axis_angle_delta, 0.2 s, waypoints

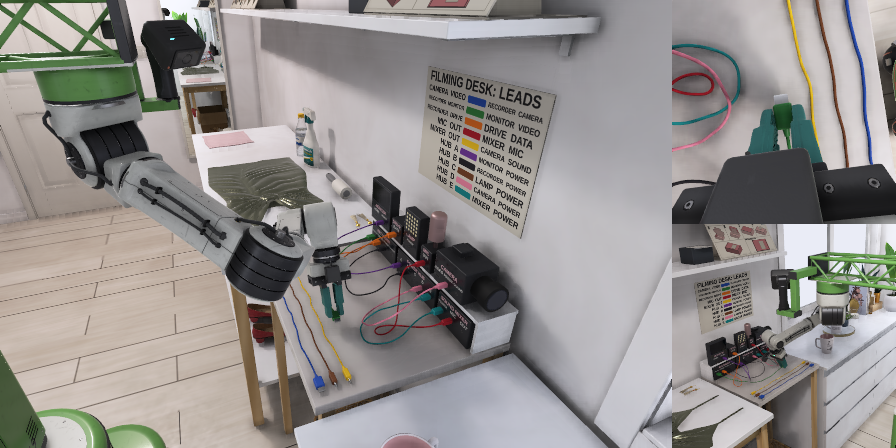R 725 -97 845, -1 -42 -91, -100 4 0, 18. Base. Camera 473 -799 1492, 30 82 -48, 94 -35 -1

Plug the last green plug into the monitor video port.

position: -0.4 2.3 0.9; rotation: 0.00 0.01 1.00 7.1; gripper: 0.0
base: 0.0 0.0 0.0
